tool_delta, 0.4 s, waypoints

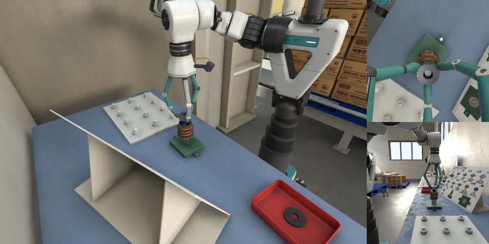R -15 353 552, 0 100 0, -72 0 -69, 33, tips 0 -23 199, 20 11 198, -20 11 199. Base. Camera 490, -3 57 82, 100 6 0

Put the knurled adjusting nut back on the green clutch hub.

R501500501500500627485t500517495i475487490m523484491 B500500500
